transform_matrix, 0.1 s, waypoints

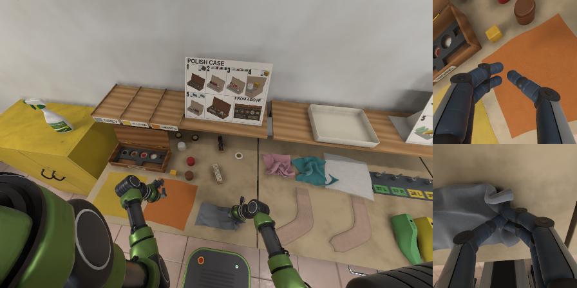R 346 -66 817, 0 1 -100, -5 -100 -1, 0, tips 0 -8 145, 12 4 145, -12 4 146. L 419 354 930, 57 0 -82, -53 -77 -37, 6, tips 0 12 145, 12 -11 146, -12 -11 146. Base. Camera 104 12 1811, 59 9 -80, 14 -99 0
right matrix: 0.999 -0.049 -0.004 0.346 -0.049 -0.999 0.007 -0.066 -0.004 -0.006 -1.000 0.817; gripper: 0.000; thumb: 0.000 -0.008 0.145; index: 0.012 0.004 0.145; middle: -0.012 0.004 0.146
left matrix: 0.626 -0.530 0.572 0.419 -0.644 -0.765 -0.004 0.354 0.440 -0.366 -0.820 0.930; gripper: 0.006; thumb: 0.000 0.012 0.145; index: 0.012 -0.011 0.146; middle: -0.012 -0.011 0.146
base: 0.000 0.000 0.000

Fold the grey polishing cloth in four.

right matrix: 0.999 -0.039 -0.002 0.346 -0.039 -0.999 -0.002 -0.064 -0.002 0.002 -1.000 0.822; thumb: 0.000 0.017 0.130; index: 0.012 -0.013 0.136; middle: -0.012 -0.016 0.136
left matrix: 0.626 -0.530 0.572 0.419 -0.644 -0.765 -0.004 0.355 0.440 -0.366 -0.820 0.931
base: 0.000 -0.001 0.000
